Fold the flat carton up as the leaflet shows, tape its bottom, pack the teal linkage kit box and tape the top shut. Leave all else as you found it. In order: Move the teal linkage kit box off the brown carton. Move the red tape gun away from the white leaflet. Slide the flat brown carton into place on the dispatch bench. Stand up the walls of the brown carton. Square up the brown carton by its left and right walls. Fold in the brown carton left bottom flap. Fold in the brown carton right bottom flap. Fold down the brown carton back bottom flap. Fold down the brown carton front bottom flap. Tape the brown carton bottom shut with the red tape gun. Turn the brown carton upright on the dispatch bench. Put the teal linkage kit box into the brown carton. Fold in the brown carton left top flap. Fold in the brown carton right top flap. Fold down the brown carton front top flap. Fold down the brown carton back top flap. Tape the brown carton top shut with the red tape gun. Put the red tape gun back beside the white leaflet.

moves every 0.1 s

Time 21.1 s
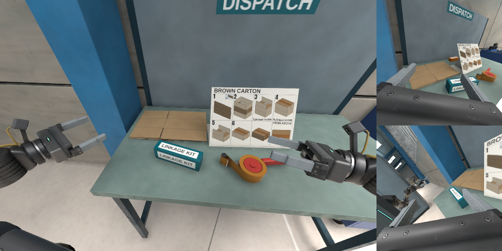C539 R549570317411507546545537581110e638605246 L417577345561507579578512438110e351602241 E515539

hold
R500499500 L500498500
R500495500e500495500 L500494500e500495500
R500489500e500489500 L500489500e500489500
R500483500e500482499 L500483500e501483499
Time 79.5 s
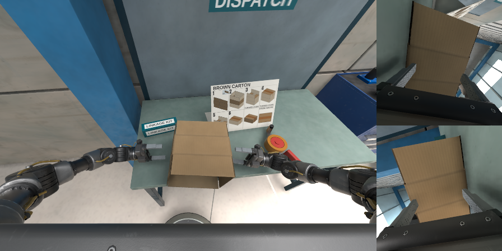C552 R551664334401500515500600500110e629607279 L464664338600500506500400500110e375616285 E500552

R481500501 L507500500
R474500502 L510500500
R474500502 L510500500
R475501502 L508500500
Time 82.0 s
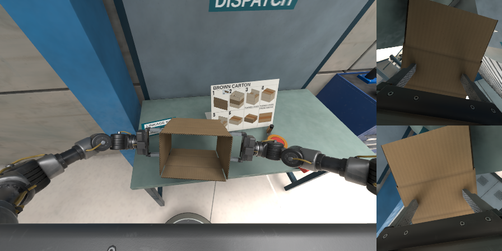C552 R537645336401506514496577437110e634596282 L469644340600507502504423563110e370610285 E500552

R497492503480501501500e501494504 L506493504480501501500
R497494503480501502500 L506494504480501501500
R497497503480500502500 L506497504480501501500
R497498503479500502500 L506498505479501501500
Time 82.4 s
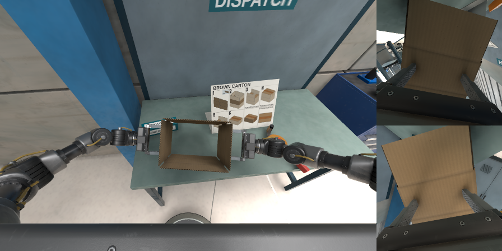C552 R537643337401509513494557418110e635595282 L470643342600509499506443582110e372610288 E500552

R497500503480500502500 L506501504480501501500
R497503502480501502500 L506503503480501501500
R497505502480501502500 L506505502480500501500
R496508502480500502500 L506507502480500502500
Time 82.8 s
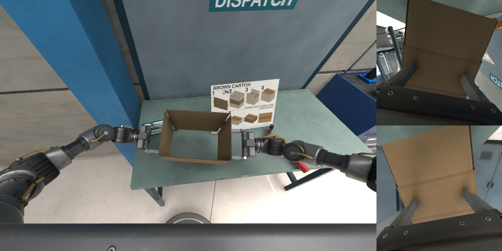C552 R538644338401510512492533406110e634595283 L471644344599510495508467594110e375610291 E500552

R496510501481500502500 L505509502481500502500
R496511501482500502500 L505511501482500501500
R496510500484500501500 L505511500484500501500
R496510500487500501500 L505510499487500501500
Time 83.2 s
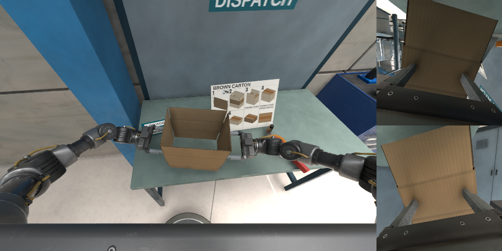C552 R538648339401511509492510401110e632598284 L471648344599510493508491599110e378611293 E500552

R495511500491500501500 L505511499491500501500
R495512500494500501500 L505512499494500500500
R495508500 L505508500
L505503500
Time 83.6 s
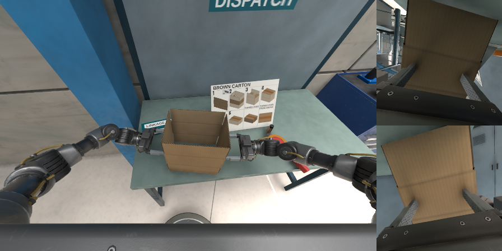C552 R538652339401511508492500400110e630601284 L471652344599510492508500600110e381612295 E500552

L505500499
hold
hold
hold
R503500499 L499500500
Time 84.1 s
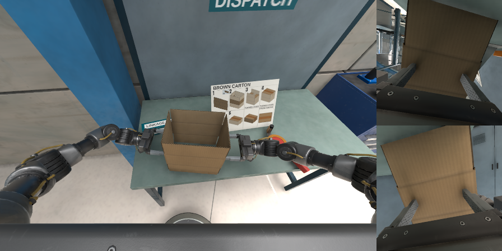C552 R538652339401510508492500400110e630601284 L471652344599510492508500600110e381612295 E500552

R510499498501500499460 L493499500501501501500
R515498498503499498460 L485496500503503503500
R514495497506497497460 L481491499506505505500
R510493497510495496460 L483486498509508507500
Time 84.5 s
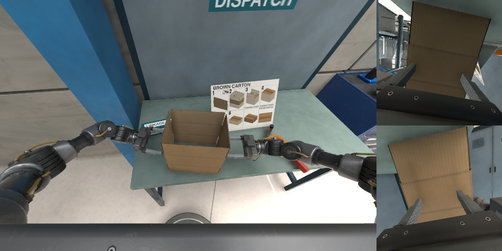C552 R542651338401513506494506400077e632598284 L465650344598515488513495599110e378608296 E500552

R507491497512494494460 L487483497511511509500
R504490497513493494460 L491480497513512511500
R503490497513493493460 L492480496513513511500e491464517
R502490497514493494460 L492480496513513511500
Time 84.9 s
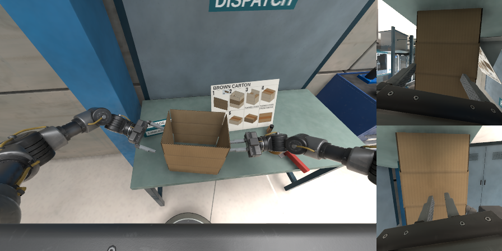C552 R544647337402520501504523403019e634591286 L462643343592531476530482594110e374596302 E500552

R503490497514493493500 L490480496513512511500
R502490497514493493500e505479507 L490481497513512511500
R502489497514493493500e505478507 L490481497513513511500
R502490497514493494500 L491480497513513511500
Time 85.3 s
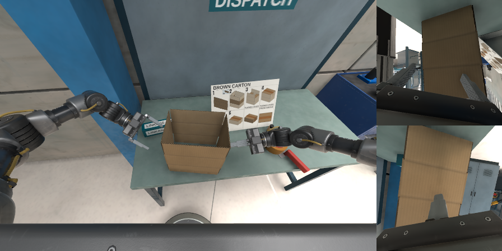C552 R545643336404529496516540410000e637584288 L458635342582549469548472583110e372584307 E500552

R503490497514493494500 L491480497513512512500
R503490498513493493500 L491481497513512512500
R502490497514493493500 L490480498513513511500
R502490497514493493500 L490480498513513511500
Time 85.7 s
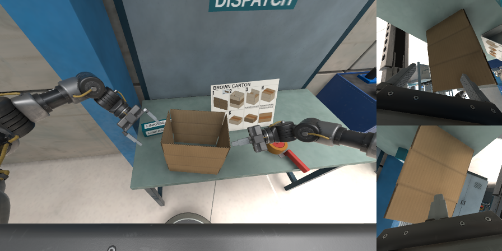C552 R546640335408538494527554421000e638577289 L454628341568566467565467568110e372572311 E500552

R502490498514493493500 L491480499513512511500
R503489498513493493500 L496482499513512511500e506465510
R503490498513493494500 L501484498512512511500e510464510
R503491498514493494500 L508486498513513511500e514461514
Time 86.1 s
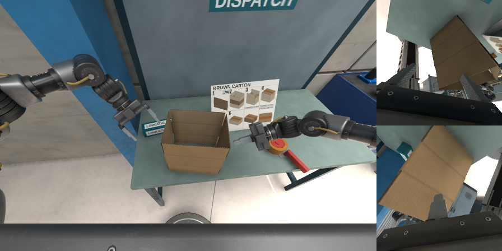C552 R547636334412547494539565434000e640571290 L453622340552580470580468551110e374559315 E500552

R503491498514493493500 L513488497513513511500e518466514
R503489498514493493500 L517488498513512511500e523469514
R503489498514493493500 L518489498513512511500e526469514
R502490498514493494500 L518489498513512511500e531468514
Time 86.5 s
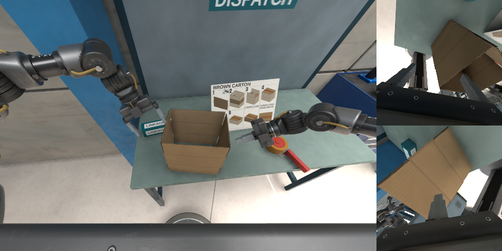C552 R548632333417556496551571452000e641566289 L459616339535591478591473531110e382546320 E500552

R502490499514493493500 L518489498513512511500e533468513
R503490498513493493500 L518489498513512511500e534469511
R503490499513493493500 L518489499513512511500e535464508
R503489499514493494500 L518488499513512511500e539465507
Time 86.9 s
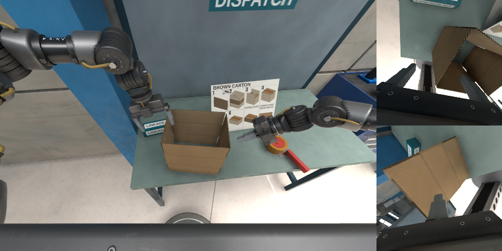C552 R549629333422563499560573468000e642561288 L465613339520597489597482514110e395533324 E500552

R502490499514493494500 L518488499513512511500e541463504
R499493499513494494500 L518489499513512511500e545465502
R495496499511494494500 L519494499512512510500e545472501
R489500500510495495500 L519515499509509508500
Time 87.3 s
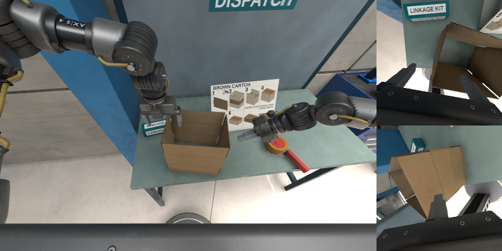C551 R548626333428569504569572488000e642558288 L473610339503600505600497494110e412520326 E500552

R486505501507496496500 L518536499505505505500
R482510502504498498500 L519538499502502502500
R482511503 L519526500
R488508501 L514512499
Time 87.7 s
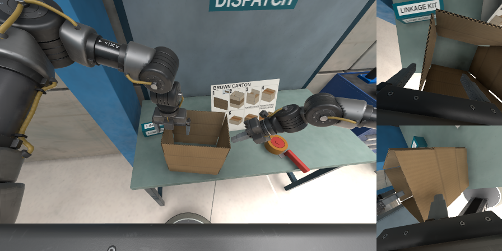C552 R542629333430571506571570494000e639560292 L481622338501600508600500491110e424527329 E500552

L507504498
R500500499
hold
R499500500
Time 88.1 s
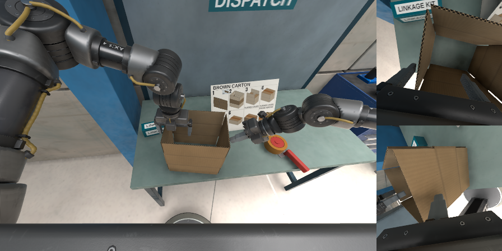C551 R541629333430571506571571494000e638561294 L482622338501600508600500491110e426528331 E500552

R493500501 L507500500
R483500502 L522501499
R474502502 L532502497
R473506502e483504521 L532505497
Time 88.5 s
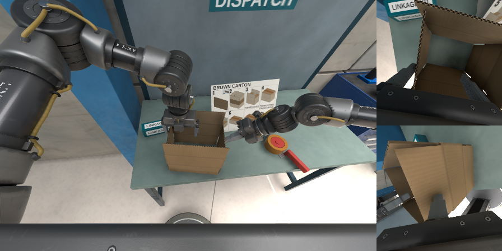C552 R535630334430571506571570494000e635561298 L490623337500600508600500491110e432529331 E500552

R474513502 L525507498
R474522502 L519508498
R478524501 L516511499
R487520500 L519516499
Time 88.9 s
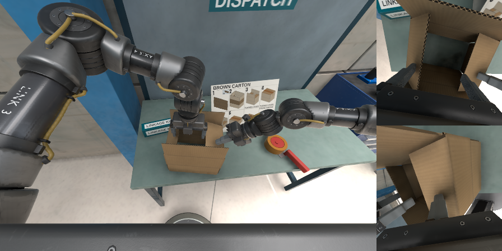C551 R527637335430571506571570494000e629566304 L497627337500600508600501492110e441532331 E500552

R494513500 L522524499
R498509500 L521529498e520521501
L515531499e516521501
R498505500 L507529500
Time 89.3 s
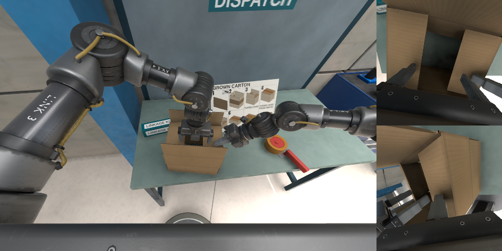C551 R526639335429571506570571494000e627568305 L503637336500600508600501491110e448539331 E500552

L502523500
hold
L500504500
hold
hold
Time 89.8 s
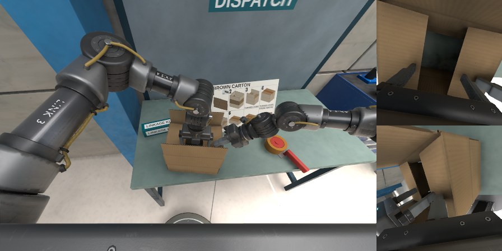C551 R526639335430571506571571494000e628568305 L504642336500600508600501491110e450544332 E500552

R502489502
R506474505
R507457513
R505450520
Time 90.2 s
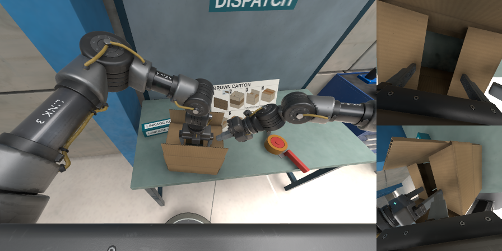C551 R528628338430571506571571494000e629563305 L504641336501600508600500491110e450544331 E500552

R497451532e491468512
R490458541501500499500e482472519
R482468550504500497500e471474527
R478477553507500493500
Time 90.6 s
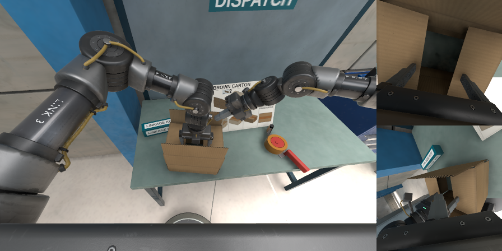C552 R524613354431572508572569496000e624552311 L504641336501600508600500491110e450544332 E500552

R475487554511501489500
R475499549513502487500
R480515535511502489500
R488527516507501493500
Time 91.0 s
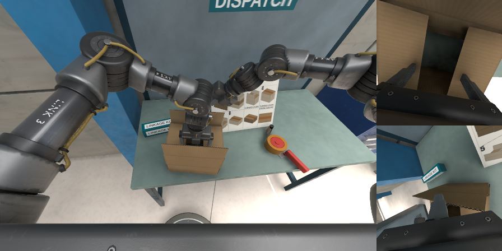C552 R515614370443580520581558504000e607546322 L504642336501600508600500492110e450544331 E500552

R495525492501501496500
R497514474497500499500e502504499
R497507466493500501500e505500497
R498511466490500501500e505505497
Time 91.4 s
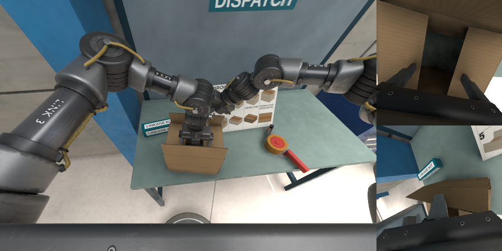C551 R513620362444581516582557501000e606549323 L504642336501600508600500491110e450544332 E500552

R498520472488500501500e502511500
R498529477488499500500e498518503
R498533486492499500500e496521504
R499538491495499500500e495524503
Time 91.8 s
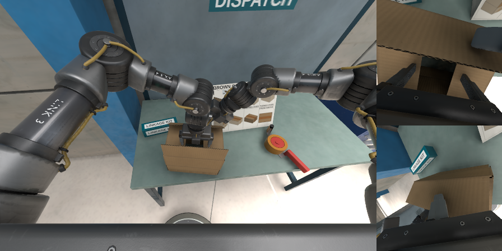C551 R513628354443582506582557494000e606553323 L504641336501600508600500491110e450543332 E500552

R500535496
R501530501 L499499501
R502521503 L499489499
L499474499
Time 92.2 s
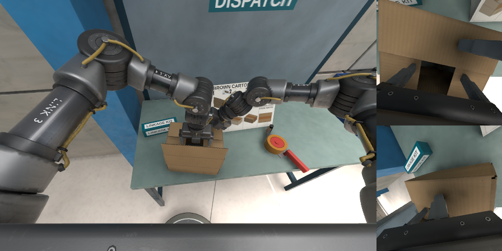C551 R512637354442581505581558494000e605560323 L504639336501600508600500491110e449543332 E500552

R502505503500501499500 L499457498
L499447496500501500460
R501505500500500496500 L500449491502505499460
R501506500499500492500 L502460487503511498460
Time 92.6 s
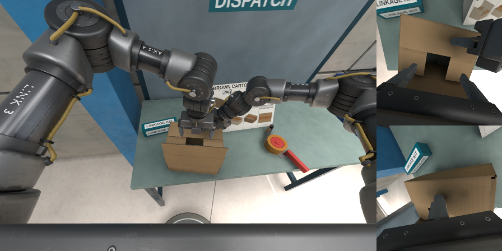C551 R512638354444583505583556493000e604560324 L504620334502599510599499487099e446530330 E500552

R501506500499500489500 L504476484504516497460e494477494
R501506501499500488500 L505488483504518497468
R501506501499500488500 L506495481505520497500
R501506501499500488500 L507496480505520496500
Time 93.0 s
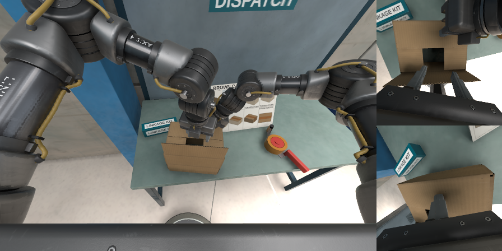C551 R512638354457590504590543493000e597555328 L506615327510598515593497463060e445523328 E500552

R501507501499500488500 L506496480505520496500
R502507501499500488500 L505495480505520496500
R502507500499500488500 L506495480505521496500
R502507500499500489500 L506496481505520496500
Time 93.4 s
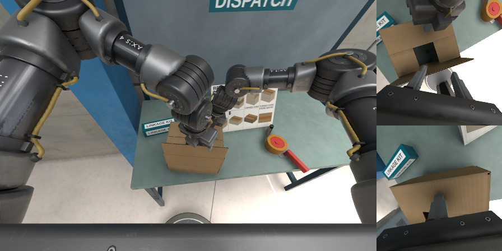C551 R513639354471596503595529492000e588551331 L508613319520596518579496439060e444521328 E500552

R502507500498500490500 L507496481505520496500
R502507500498500491500 L507495480505520496500
R502507500499500494500 L507495480505520496500
L506495479505520496500
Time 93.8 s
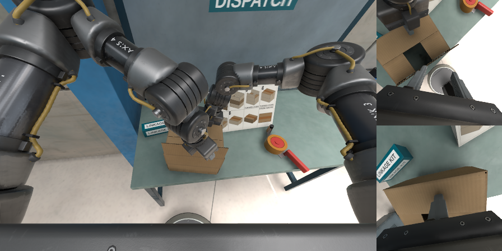C551 R513639354480598502598520491000e580548333 L511611311530594519560497420060e444521327 E500552

L507498479505520496500
L507503480505519497500e504504501
L505521486503514497500e507520505
L503537495502507498500
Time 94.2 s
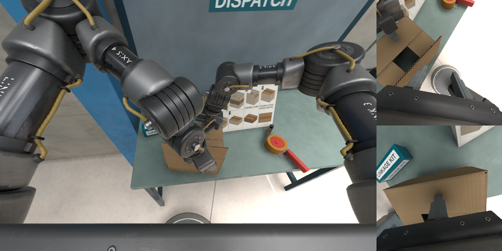C551 R512639354480598502598520492000e579548333 L512615304537591517541500409060e445523328 E500552

L502533512502501496500
L503516528503497494500
L503504532504494491500
L504502526505493490500
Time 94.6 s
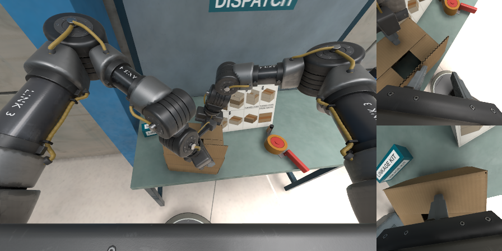C551 R512639354480598502598520492000e579548333 L514622312544587522544500410059e440536332 E500552

L504505522506493489500
L504506523506493489500
R502507499499500499500 L505508522506493489500
L507509521506492489500
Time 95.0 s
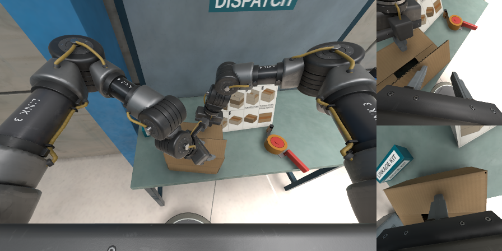C551 R512639355480598503598520492000e579548333 L515624319554578532552500414059e433545334 E500552

L509510519507492490500
L511511516507493490500
L514512515507493490500
L514514514507493490500e487549497
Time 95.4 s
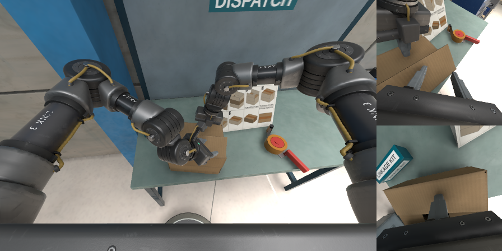C551 R513639355481598503598519492000e579548333 L519628325559567545560501420060e430559334 E500552

L515518516506494491500e481556492
L514521518504496493500e475556489
L511518523502498495500
L508512528
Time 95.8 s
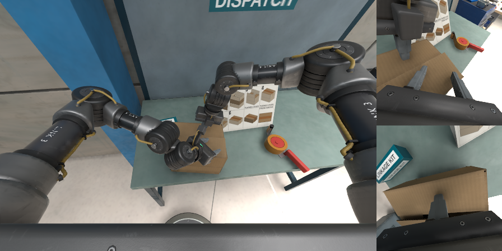C551 R513639355481598502598519492000e579548333 L523634332561559552565501424060e424577331 E500552

L505508530
L504508526
L502510520
L502512513500500500500
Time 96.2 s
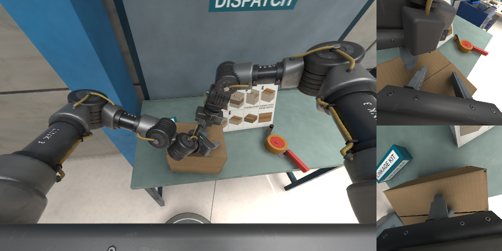C551 R513639354481598502598519492000e579548333 L524637341562558552564500423060e420579330 E500552

L501510506
hold
hold
hold
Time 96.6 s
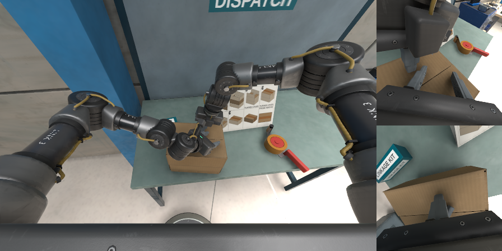C551 R513639355481598502598519492000e579548333 L524637342563557553565500424060e419580330 E500552

R505494503
R511482506500500500540
R524473511504499500540e521477493
R537473513509498499540e534474488
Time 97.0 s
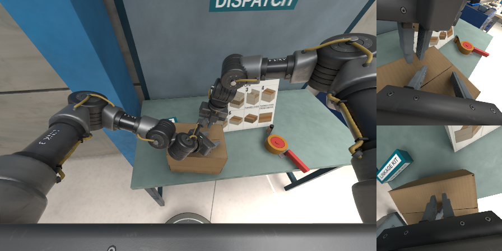C551 R519632356481598505598519493022e583544331 L524637341563557553565500424060e419581329 E500552

R550485515514498499540
R556499516517497498540
R559506517519497498526
R559507518520497498500
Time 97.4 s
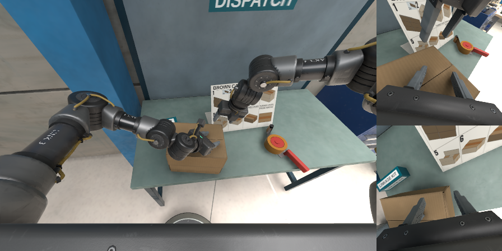C551 R539630362483595527598518501070e601540325 L524637342563557553565500424060e419580330 E500552

R560507517520497498500
R559507517520497498500e554513465
R558506516520497498500
R557506516520497499500
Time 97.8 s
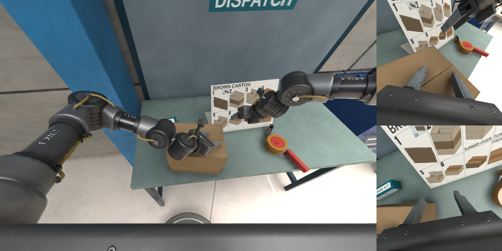C551 R562632369483585550599514509070e622546312 L524637342563557553565500424060e419580330 E500552

R558506517520497499500
R559506517520497498500
R559505516520497498500e538525448
R558504516520497498500e530520453
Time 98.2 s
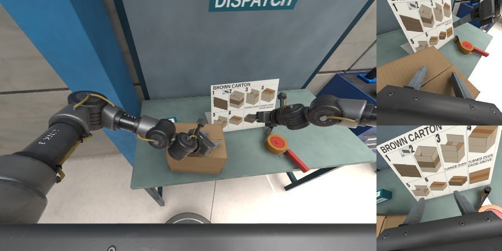C551 R584634374483570570598508516070e639556293 L524637342563557553565500424060e419580330 E500552

R558504516521497499500
R558504516521497499500
R559505513520497499500
R558506510520496498500
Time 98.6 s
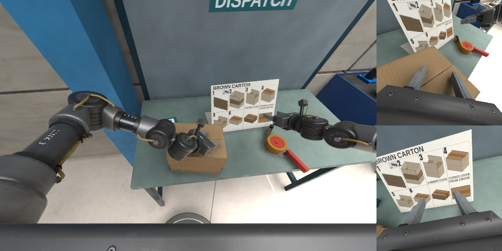C551 R607636379481549585598501521070e647563278 L524637342563557553565500424060e419580330 E500552

R557510502518496498500
R553514494516496499500
R548519482512495500500
R541523471509495500500e501517489
